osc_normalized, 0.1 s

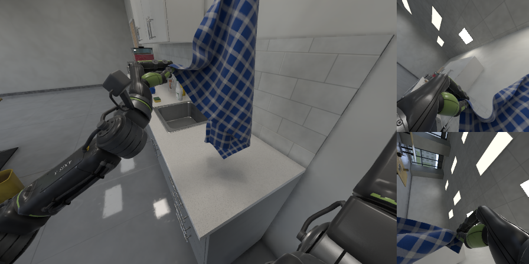R 436 -363 777, 97 -12 -21, 22 75 62, 0, tips 17 40 125, 21 50 126, 6 48 126, -13 47 122, -27 49 109. L 484 -159 476, 32 -93 17, -81 -36 -47, 0, tips 14 -41 124, 22 -50 126, 5 -47 125, -12 -47 122, -28 -49 110. Head -28 33. Camera 101 -44 524, 74 -39 -55, -47 -88 0

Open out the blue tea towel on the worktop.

[0.017, -0.109, -0.032, 0.089, 0.013, -0.067, 1.00, 0.000, 0.000, 0.000, 0.000, 0.000, 0.000, 0.000, 0.000, 0.000, 0.000, 0.000, 0.000, 0.000, 0.000, 0.000, 0.002, -0.002, 0.084, 0.080, -0.044, 0.035, 1.00, 0.000, 0.000, 0.000, 0.000, 0.000, 0.000, 0.000, 0.000, 0.000, 0.000, 0.000, 0.000, 0.000, 0.000, 0.000, 0.000, 0.000]
